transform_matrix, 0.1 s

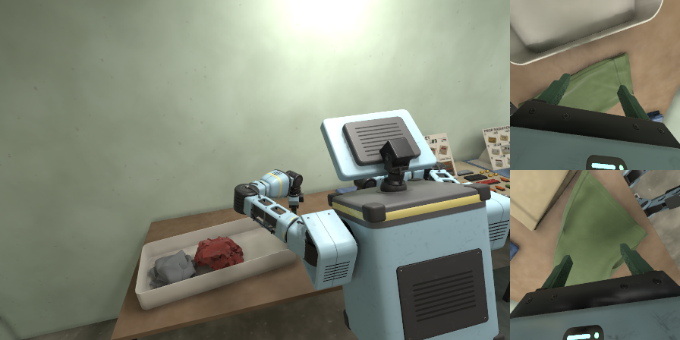R 361 -95 180, 0 0 -100, -86 51 0, 88. L 539 161 182, 15 -9 -99, 91 -39 17, 88. Base. Camera -498 501 906, 91 -13 -40, -18 -98 -9
right matrix: -0.508 -0.861 -0.002 0.361 -0.861 0.508 0.005 -0.095 -0.003 0.004 -1.000 0.180; gripper: 0.088
left matrix: 0.395 0.907 0.147 0.539 0.918 -0.386 -0.087 0.161 -0.022 0.170 -0.985 0.182; gripper: 0.088
base: 0.000 0.000 0.000

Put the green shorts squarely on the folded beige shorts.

right matrix: -0.376 -0.927 0.002 0.383 -0.927 0.376 0.003 -0.114 -0.003 -0.001 -1.000 0.188; gripper: 0.093
left matrix: 0.271 0.955 0.122 0.521 0.962 -0.265 -0.062 0.156 -0.027 0.134 -0.991 0.194; gripper: 0.092
